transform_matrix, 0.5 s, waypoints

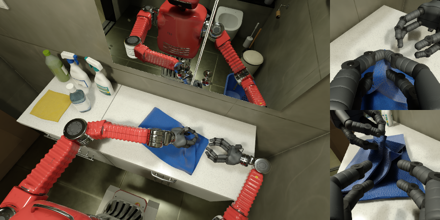R 588 -383 88, 14 96 -24, 96 -19 -20, 38, tips 18 -27 146, 18 27 146, -18 27 146, -18 -27 146. L 596 -286 121, 46 -69 -56, -83 -56 1, 0, tips 19 4 147, 18 -6 148, -18 -7 147, -18 8 148. Camera 257 -206 922, 48 11 -87, 32 -95 5
right matrix: 0.241 0.960 0.142 0.588 0.202 -0.193 0.960 -0.383 0.949 -0.202 -0.240 0.088; gripper: 0.038; thumb: 0.018 -0.027 0.146; index: 0.018 0.027 0.146; middle: -0.018 0.027 0.146; ring: -0.018 -0.027 0.146
left matrix: 0.314 -0.831 0.459 0.596 -0.461 -0.557 -0.691 -0.286 0.830 0.005 -0.558 0.121; gripper: 0.000; thumb: 0.019 0.004 0.147; index: 0.018 -0.006 0.148; middle: -0.018 -0.007 0.147; ring: -0.018 0.008 0.148

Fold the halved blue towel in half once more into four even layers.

right matrix: 0.576 0.812 0.099 0.614 0.126 -0.207 0.970 -0.358 0.808 -0.546 -0.221 0.091; gripper: 0.024; thumb: 0.018 -0.020 0.147; index: 0.018 0.019 0.147; middle: -0.018 0.019 0.147; ring: -0.018 -0.019 0.147
left matrix: 0.314 -0.831 0.459 0.596 -0.461 -0.556 -0.691 -0.286 0.830 0.006 -0.558 0.121; thumb: 0.019 -0.022 0.131; index: 0.018 0.034 0.119; middle: -0.018 0.032 0.120; ring: -0.018 -0.031 0.121
